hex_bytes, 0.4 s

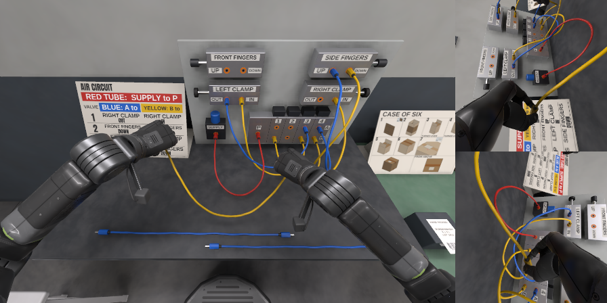R 199 470 352, 43 70 57, -79 -2 61, 3, tips 15 34 125, 16 58 126, 7 45 63, -10 43 56, -22 42 51. L -191 400 387, -29 73 62, -83 13 -54, 2, tips 14 -34 124, 16 -58 126, 6 -45 63, -10 -43 56, -22 -42 51. Base. Head 0 48. Camera 619, 0 74 67, 100 0 0

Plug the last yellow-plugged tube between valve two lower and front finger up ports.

7E88C69106AD8125B8FFF7FA8147F180E7F67F98008008008008008008008008006F33FD618A5E8B7940FFF8087967CB8158697CB800800800800800800800800800800800800800800
